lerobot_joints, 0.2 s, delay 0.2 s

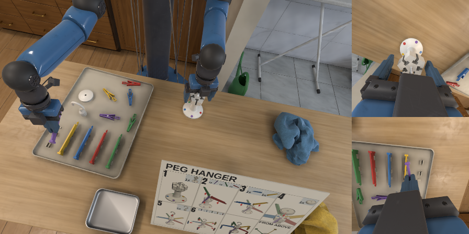R joints 33 18 79 1 -85 -20, 516 -489 922, 19 -10 -98, -23 -97 6, 4. L joints -24 15 84 0 -99 17, 491 33 919, 0 0 -100, -12 -99 0, 86. Torso joints 806. Camera 852 -205 1556, -41 19 -89, 24 97 9
{"right_j1.pos": 32.5, "right_j2.pos": 17.9, "right_j3.pos": 79.5, "right_j4.pos": 0.9, "right_j5.pos": -85.1, "right_j6.pos": -19.6, "right_grip.pos": 4, "left_j1.pos": -23.9, "left_j2.pos": 15.1, "left_j3.pos": 83.8, "left_j4.pos": 0.0, "left_j5.pos": -99.1, "left_j6.pos": 17.0, "left_grip.pos": 91, "t1.pos": 806.0}

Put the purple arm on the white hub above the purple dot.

{"right_j1.pos": 20.3, "right_j2.pos": 15.9, "right_j3.pos": 88.1, "right_j4.pos": -0.7, "right_j5.pos": -98.0, "right_j6.pos": -44.0, "right_grip.pos": 0, "left_j1.pos": -24.0, "left_j2.pos": 15.4, "left_j3.pos": 87.8, "left_j4.pos": 0.0, "left_j5.pos": -103.3, "left_j6.pos": 17.1, "left_grip.pos": 91, "t1.pos": 806.0}
